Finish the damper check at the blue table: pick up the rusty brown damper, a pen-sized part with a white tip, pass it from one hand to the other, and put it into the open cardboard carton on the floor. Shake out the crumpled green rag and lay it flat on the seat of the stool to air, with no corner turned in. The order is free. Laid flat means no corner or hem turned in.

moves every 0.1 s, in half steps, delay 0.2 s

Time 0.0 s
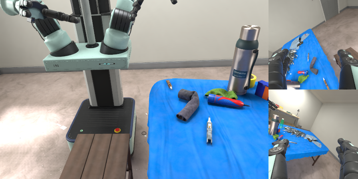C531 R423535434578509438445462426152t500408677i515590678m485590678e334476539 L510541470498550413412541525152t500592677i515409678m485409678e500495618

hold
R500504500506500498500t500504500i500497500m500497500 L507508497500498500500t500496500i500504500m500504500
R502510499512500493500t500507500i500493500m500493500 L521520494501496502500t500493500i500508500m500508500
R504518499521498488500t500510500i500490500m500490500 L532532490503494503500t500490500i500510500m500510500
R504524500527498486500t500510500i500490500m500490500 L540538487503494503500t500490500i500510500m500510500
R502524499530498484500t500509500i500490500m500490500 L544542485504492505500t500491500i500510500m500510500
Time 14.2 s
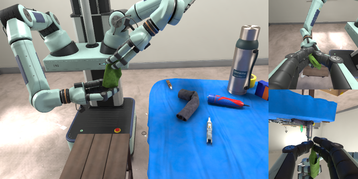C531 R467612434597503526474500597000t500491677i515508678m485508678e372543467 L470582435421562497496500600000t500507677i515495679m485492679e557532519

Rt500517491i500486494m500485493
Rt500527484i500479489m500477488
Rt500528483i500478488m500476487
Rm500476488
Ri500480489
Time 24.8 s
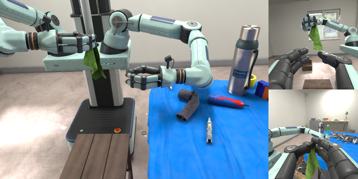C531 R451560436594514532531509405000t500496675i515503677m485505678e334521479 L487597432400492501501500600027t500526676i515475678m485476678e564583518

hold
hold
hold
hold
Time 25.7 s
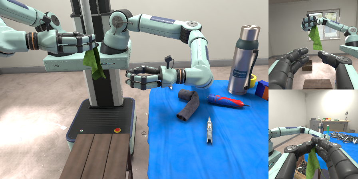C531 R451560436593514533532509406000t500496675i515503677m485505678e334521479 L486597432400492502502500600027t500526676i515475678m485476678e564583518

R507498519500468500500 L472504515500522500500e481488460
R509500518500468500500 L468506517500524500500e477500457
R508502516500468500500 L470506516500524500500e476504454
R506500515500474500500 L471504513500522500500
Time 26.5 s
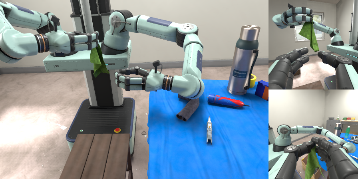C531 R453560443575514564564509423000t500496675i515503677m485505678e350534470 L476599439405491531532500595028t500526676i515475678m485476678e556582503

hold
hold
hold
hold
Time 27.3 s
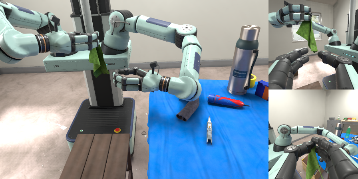C531 R453560442575514565564509424000t500496675i515503677m485505678e351534469 L474599440407491535535500593028t500526676i515475678m485476678e554583500

hold
hold
hold
hold
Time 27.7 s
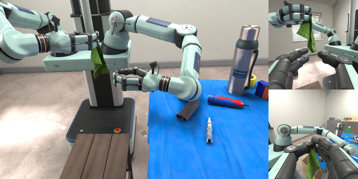C531 R453560442575514565564509424000t500496675i515503677m485505678e351534469 L474599440407491535535500594028t500526676i515475678m485476678e554583500

hold
hold
hold
hold
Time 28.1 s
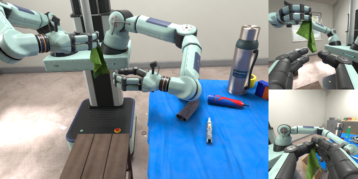C531 R453560442575514565564509424000t500496675i515503677m485505678e351534469 L474599440407491535535500594028t500526676i515475678m485476678e554583500

hold
hold
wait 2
L486496508
L473494514
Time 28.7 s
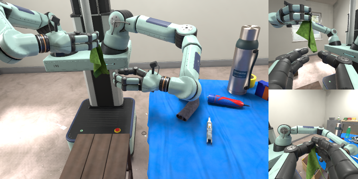C531 R453560442575514565564509424000t500496675i515503677m485505678e351534469 L474599440407491535535500594028t500526676i515475678m485476678e554583500

L466492517
L468492517
L472494515
L477496513
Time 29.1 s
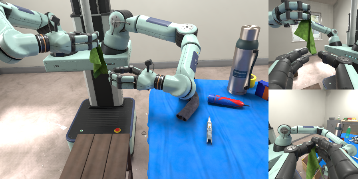C531 R453560443575514565564509424000t500496675i515503677m485505678e351534469 L468598442407491535536500593028t500526676i515475678m485476678e555582501

L486498508
hold
hold
Lt500499500i500501500m500501500
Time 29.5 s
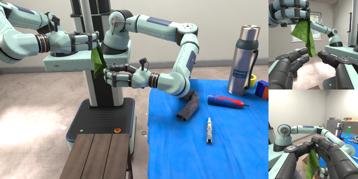C531 R453560442575514565564509424000t500496675i515503677m485505678e351534469 L464597445407491535536500593028t500526676i515475678m485476678e555582502

Lt500495500i500504500m500504500
hold
Lt500495500i500504500m500504500
Lt500495500i500504500m500504500
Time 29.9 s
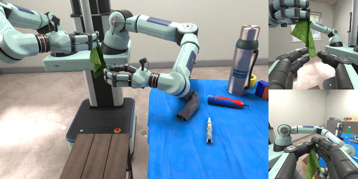C531 R453560442575514565564509424000t500496675i515503677m485505678e351534469 L464597445407491535535500594023t500523676i515477678m485478678e555582502

Lt500496500i500504500m500504500
Lt500496500i500504500m500504500
Lt500496500i500504500m500504500
Lt500496500i500504500m500504500
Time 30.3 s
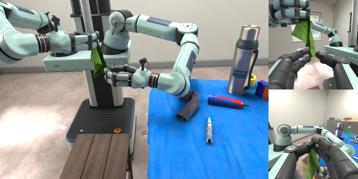C531 R453560442575514565564509424000t500496675i515503677m485505678e351534469 L464598445407491535535500594013t500518676i515482678m485482678e555582502

Lt500496500i500504500m500504500
Lt500496500i500504500m500504500
Lt500496500i500504500m500504500
Lt500496500i500504500m500504500
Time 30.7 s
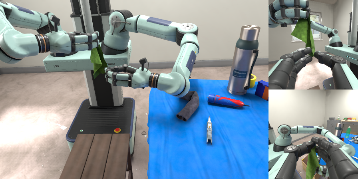C531 R453560442575514565564509424000t500496675i515503677m485505678e351534469 L464598445407491535535500594003t500513676i515486678m485487678e555582502

Li500504500m500504500
Lt500496500i500504500m500505500
Lt500496500i500504500m500505500
Lt500496500i500505500m500505500
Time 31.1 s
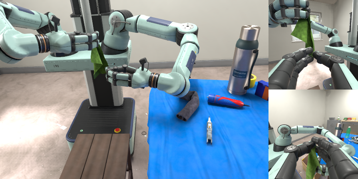C531 R453560442575514565564509424000t500496675i515503677m485505678e351534469 L464598445407491535535500594000t500509676i515491678m485491678e555582502

Li500505500m500505500
Lt500493497i500505498m500506498
Lt500481491i500514494m500515493
Lt500471484i500521489m500522488
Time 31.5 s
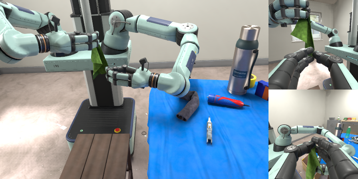C531 R453560442575514565564509424000t500496675i515503677m485505678e351534469 L464598445407491535535500594000t500508678i515493679m485493680e555582502

Lt500470482i500523487m500523487
hold
Lm500515492
Lt500475484
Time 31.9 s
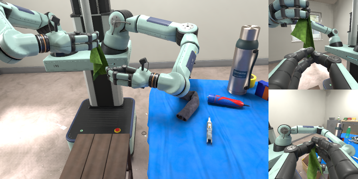C531 R453560442575514565564509424000t500496675i515503677m485505678e351534469 L464597445407491535535500594000t500502676i515493678m485502675e555582502

hold
hold
hold
hold
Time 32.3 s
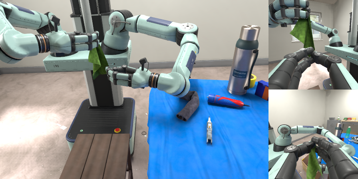C531 R453560442575514565564509424000t500496675i515503677m485505678e351534469 L464598445407491535535500594000t500502675i515493678m485503675e555582502

hold
hold
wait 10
R493500509499504498500 L498492507498500490500
R484502519499508498500 L499482515495498481500
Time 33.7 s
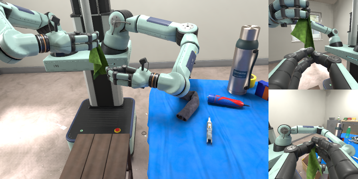C531 R453560442575514565564509424000t500496675i515503677m485505678e351534469 L464598445407491535535500593000t500502675i515493678m485503675e555582502

R477502524497512499500 L498472522494496472500
R477502524497516499500 L497470525494494468500
R474502527499516498500 L497468527493494464500e514388537
R472502532499518498500 L497466527493494464500e506382538
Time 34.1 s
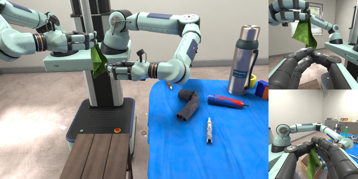C531 R450560446579514559559507419000t500496675i515503677m485505678e344529472 L464594448406507534533498594000t500502675i515493678m485502675e558572505

R470502533497520499500 L497468527493494464500
R468504534497520499500 L496470527492494462500
R468504534497520499500 L496468527492494462500
R469506536497520499500 L496466527493494464500
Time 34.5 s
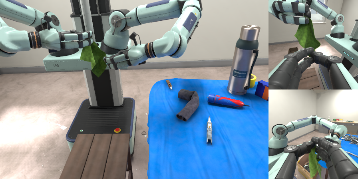C531 R444561452587513547547506412000t500496675i515503677m485505678e331520480 L464588453410533528528495596000t500502675i515493678m485502675e560548513

R471504535497520499500 L496468527493494464500
R471502535497518499500 L494468528491494465500
R468504534497518499500 L494468528493494464500
R469504536499520498500 L494468528493494464500
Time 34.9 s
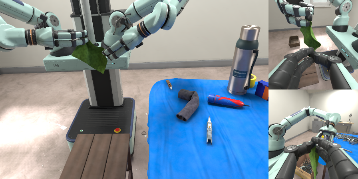C531 R438562459593513533533504406000t500496675i515503677m485505678e319512491 L463582459421557521521494597000t500502675i515493678m485502675e554524522

R471504535499520498500 L496470527493494464500i500524488
R471504535497520499500 L494470528493496464500
R470504533497518499500 L494470528493496464500e419414550
R472504532497518499500 L494470528493494464500e425430550
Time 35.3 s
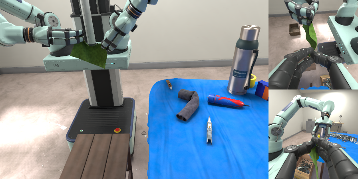C531 R432563466598512519518503402000t500496675i515503677m485505678e311505502 L462576465438577514515495599000t500502675i515493678m485502675e542502533

R475504531497516499500 L493472526493494466500e438450545
R478504528499516498500 L494474524494494468500e457468534
R481504522500514500500 L494476524494496468500e471478526
R482502520500512500500 L493476526494496468500e472480521
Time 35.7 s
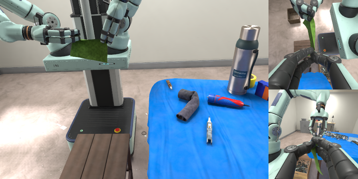C531 R426564473599511505505501400000t500496675i515503677m485505678e306500514 L461570470459591506510497599000t500502675i515493679m485502675e526487544

R486502518497508499500 L493480522496496474500
R489500515497508499500 L495482515498496479500
R493466509 L498456507499498487500
R497418503500502500500 L501416504
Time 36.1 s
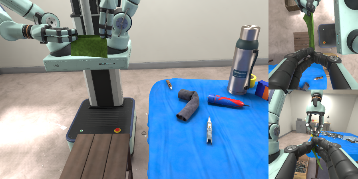C531 R422564477599511497497500400000t500496676i515503677m485505678e304497521 L461565475479598502506500600000t500502675i515494678m485502675e521483549

R501446502e540454549 L501446504
R503542501e512508465 L500542500
R499616496e493552398 L498618494
R497632497e495566382 L499632496
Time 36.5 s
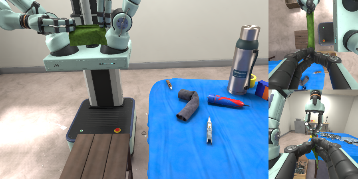C531 R422556478599511495495499400000t500496676i515503677m485505678e311487533 L461556476482598500505500600000t500502675i515494678m485502675e521483550

R499554503e501526452 L503552503
R501452504e509466546 L503450503
R501390504e528428601 L503392501
R501380502 L501382502
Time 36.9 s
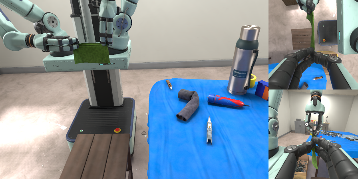C531 R421572477599509495495500400000t500496676i515503677m485505678e309497514 L461572475483599502505499600000t500502675i515494678m485502675e515480548

R499436498e534458560 L497438499
R500536500e511508468 L497540499e496498495
R499612498e499546397 L499616498
R499632496e506560376 L499634496
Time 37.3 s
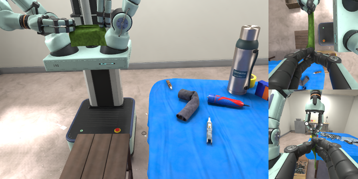C531 R422555478599511495495499400000t500496676i515503677m485505678e316484533 L461556476482598500505500600000t500502675i515494678m485502675e521483550

R498560501e511524444 L501558502
R499456503 L501456502
R501422504 L503424503
R503456503 L501460504
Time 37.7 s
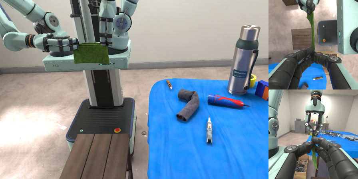C531 R421573477599509495495500400000t500496676i515503677m485505678e317493514 L460573475483599502505499600000t500502675i515494678m485502675e516480548

L497494497
hold
hold
hold
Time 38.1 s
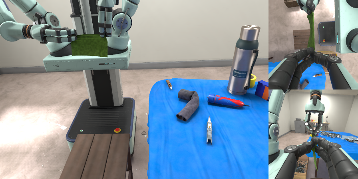C531 R422565477599511495495500400000t500496676i515503677m485505678e319487524 L461565475483598501505500600000t500502675i515494678m485502675e520482549

R498500501
hold
hold
hold
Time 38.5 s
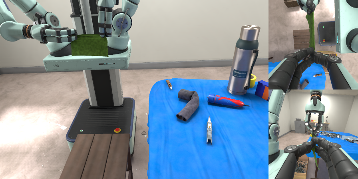C531 R422564478599510495495500400000t500496676i515503677m485505678e319487523 L461565476483598501505500600000t500502675i515494678m485502675e520482549

hold
hold
hold
hold
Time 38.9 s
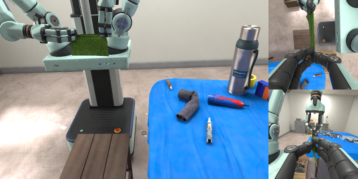C531 R422564478599510495495500400000t500496676i515503677m485505678e319487524 L461565476483598501505500600000t500502675i515494678m485502675e519482549

hold
hold
hold
hold
